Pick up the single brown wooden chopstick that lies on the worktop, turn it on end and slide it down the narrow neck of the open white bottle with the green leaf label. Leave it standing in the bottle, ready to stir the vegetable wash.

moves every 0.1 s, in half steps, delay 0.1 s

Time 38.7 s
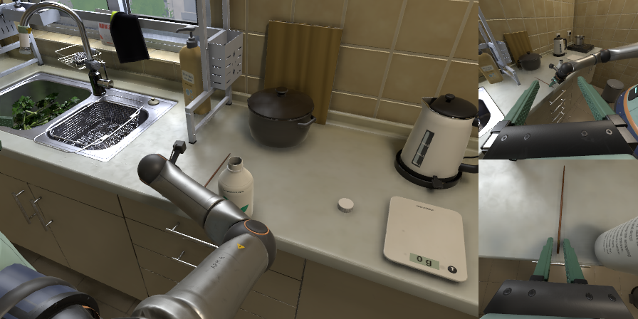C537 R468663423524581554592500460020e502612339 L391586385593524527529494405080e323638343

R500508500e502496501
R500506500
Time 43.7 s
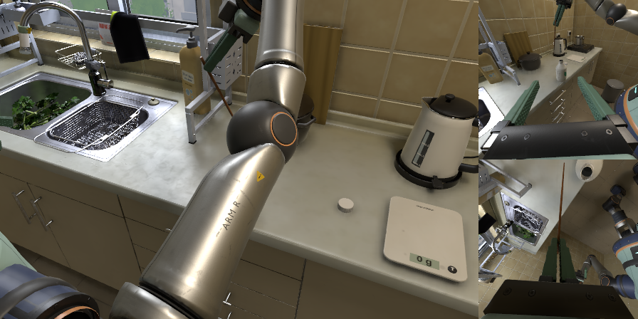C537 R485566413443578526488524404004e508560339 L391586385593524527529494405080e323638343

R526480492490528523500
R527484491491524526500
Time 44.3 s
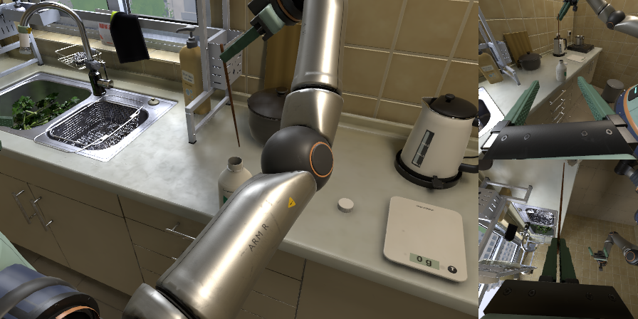C537 R493561410433564537457507410004e519568335 L391586385593524527529494405080e323638343

R516502495495510514500
R511502496497506508500
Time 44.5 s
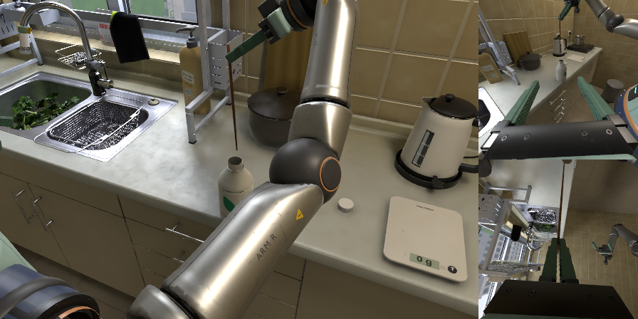C537 R496561409431561539452502412004e520571334 L391586385593524527529494405080e323638344

R507502498499502504500
hold
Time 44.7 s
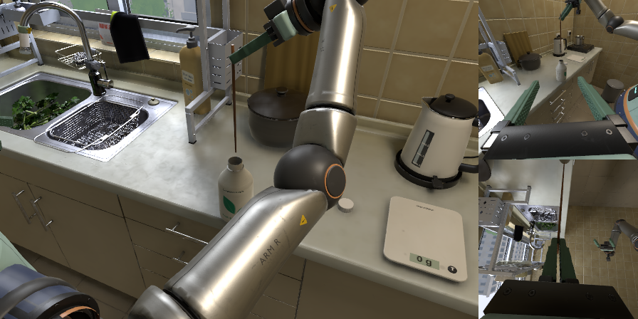C537 R497561409430560539451500413004e521571333 L391586385593524527529494405080e323638344

hold
R500500500500502500500
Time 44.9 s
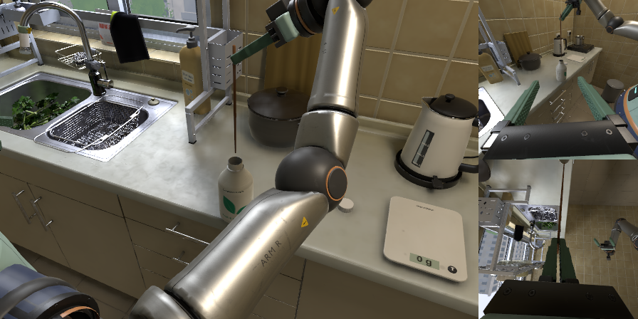C537 R497562409430559539451500413004e521572333 L391586385593524527529494405080e323638344

hold
R500500500
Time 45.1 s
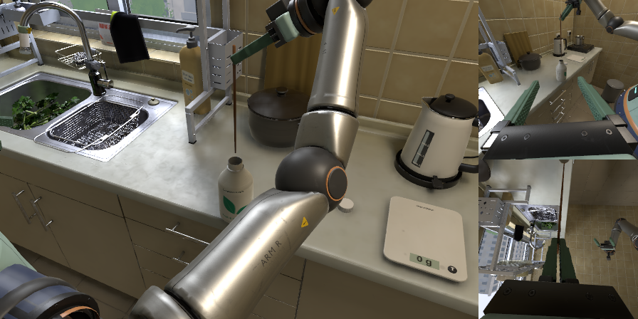C537 R497562409430559540450500413004e521572333 L391586385593524527529494405080e323638344

R499502502
R497512500
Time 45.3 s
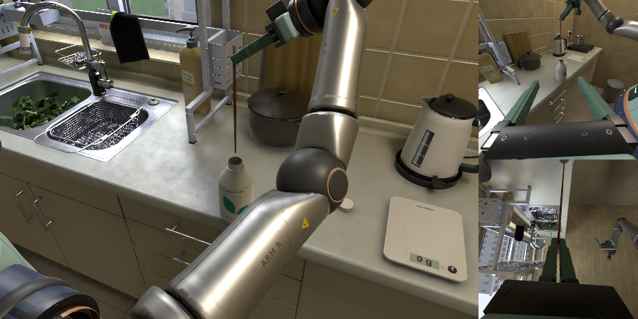C537 R497562409430559540450500413004e521572333 L391586385593524527529494405080e323638344

R499528502
R500544503
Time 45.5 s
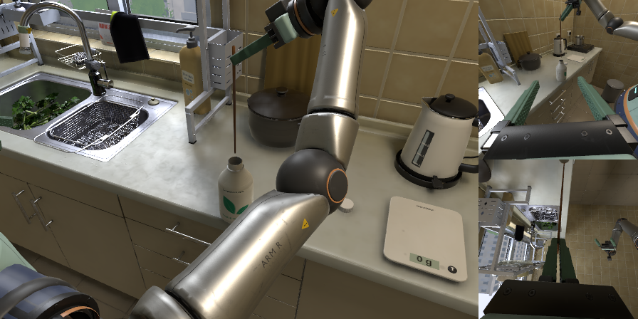C537 R497563409430559540450500413004e522575333 L391586385593524527529494405080e323638344

R499558502
R500570500
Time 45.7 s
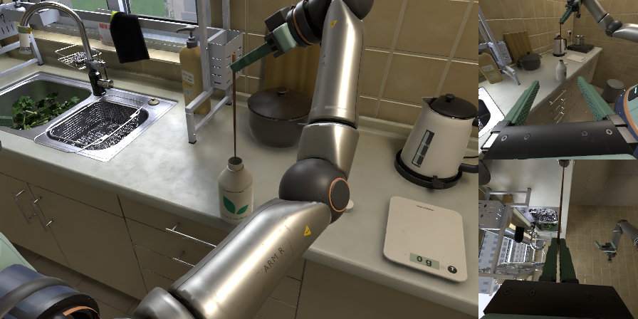C537 R497567409430559540450500413004e523577333 L391586385593524527529494405080e323638344

R500582500
R500586500
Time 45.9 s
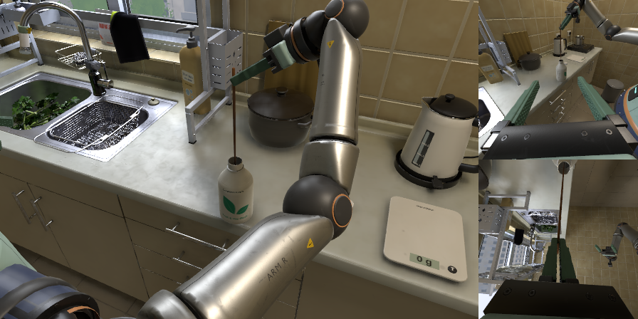C537 R497575409430559540450500413004e525584331 L391586385593524527529494405080e323638344

R500586500
R500586500
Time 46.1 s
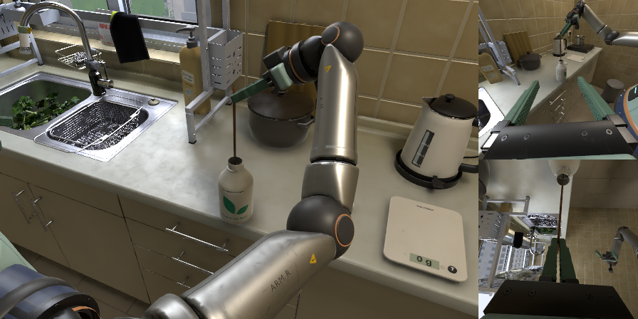C537 R497584409430559540450500413004e526591329 L391586385593524527529494405080e323638344

R501584498
R501570498
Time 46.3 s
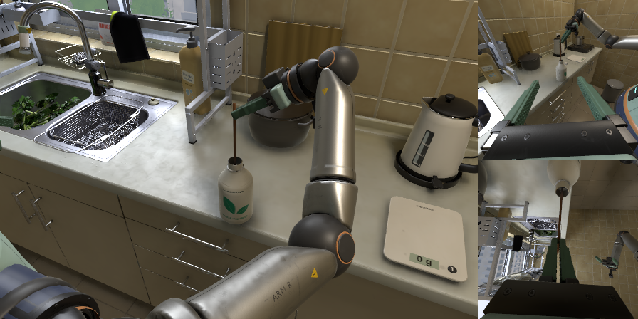C537 R496594409430559540450500413004e527597327 L391586385593524527529494405080e323638344

R500554500e496536489
R500538500
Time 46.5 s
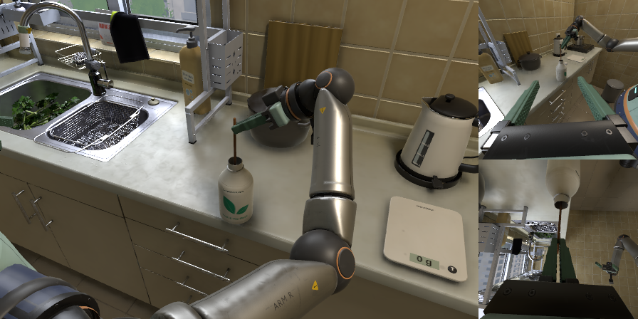C537 R497602409430559540450500413004e527602324 L391586385593524527529494405080e323638344

R500524500
R500512500
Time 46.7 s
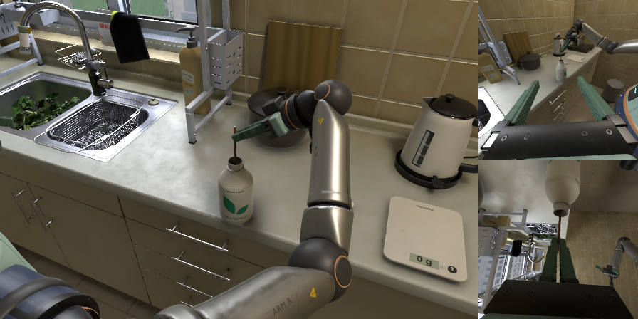C537 R496607409430559540450499413004e526606324 L391586385593524527529494405080e323638344

R500504500
hold
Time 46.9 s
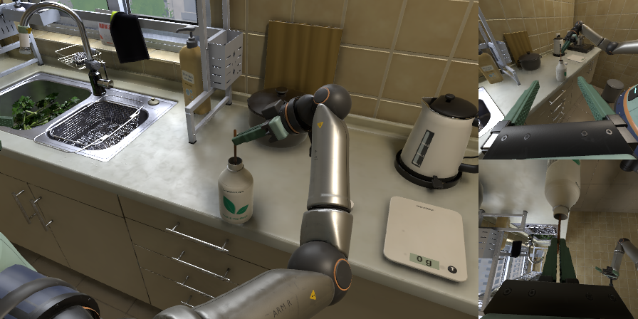C537 R497608409430559540450500413004e526606323 L391586385593524527529494405080e323638344

hold
R500502500
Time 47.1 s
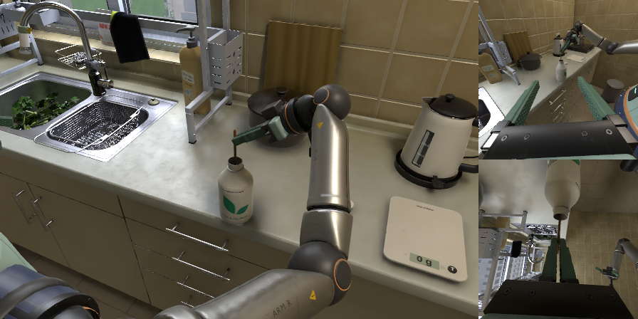C537 R496608409430559540450500413004e526606323 L391586385593524527529494405080e323638344

R500504500
R500508500
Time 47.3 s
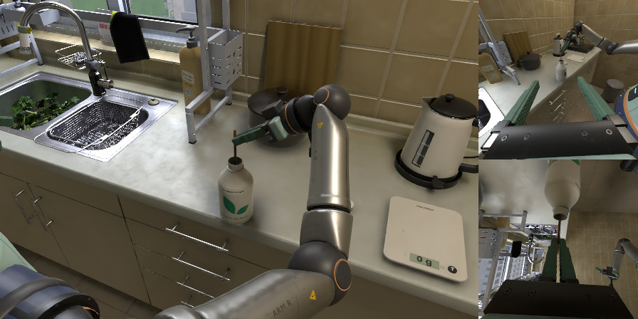C537 R496608409430559540450500413004e526606323 L391586385593524527529494405080e323638344

R500508500
R500508500
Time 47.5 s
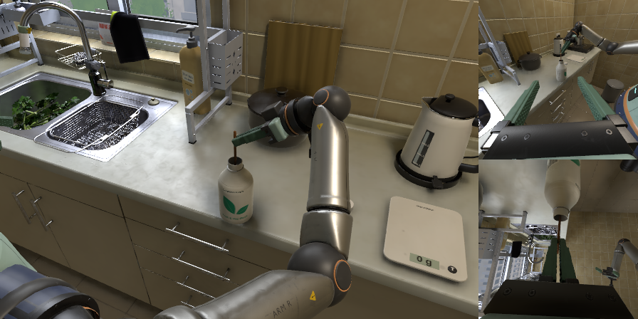C537 R496609409430559540450500413004e526607323 L391586385593524527529494405080e323638344

R500508500
R500508500
